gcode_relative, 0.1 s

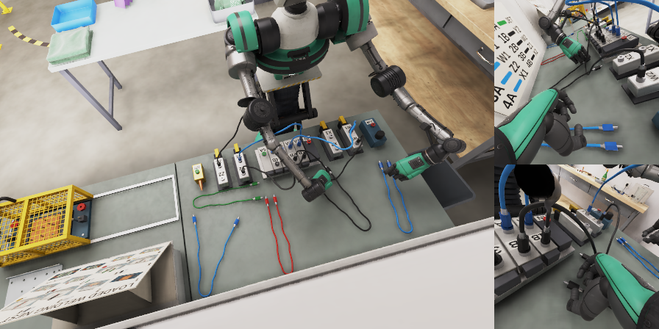R 486 -45 16, -25 -11 -96, -40 91 0, 11, tips 17 29 106, 17 66 107, 6 43 74, -10 40 66, -21 39 60. L 552 255 73, -21 -4 -98, -18 98 0, 12, tips 17 -28 107, 17 -66 108, 6 -43 74, -10 -40 66, -21 -39 59. Base. Camera 829 -337 992, -46 3 -89, 25 96 -9

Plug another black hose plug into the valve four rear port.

T1 G91 G1 X-0.4 Y-0.1 Z-2.7 A0.2 B0.2 C-0.4 S10.7
T2 G91 G1 X0.0 Y0.0 Z0.0 A0.0 B0.0 C0.0 S11.7
